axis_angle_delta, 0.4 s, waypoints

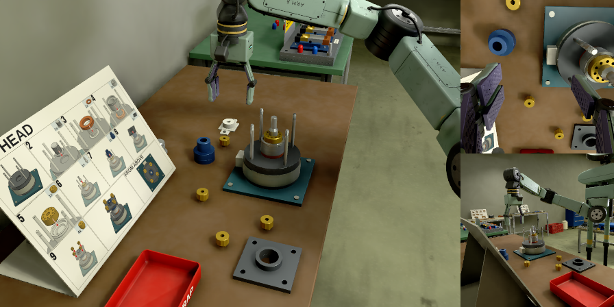R 750 -159 203, 1 -1 -100, -100 -2 -1, 75. Base. Camera 451 713 643, 28 -79 -55, -95 -32 -1

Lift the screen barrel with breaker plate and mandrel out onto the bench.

position: -8.7 0.9 1.8; rotation: 0.30 0.95 -0.07 0.7
base: 0.0 0.0 0.0
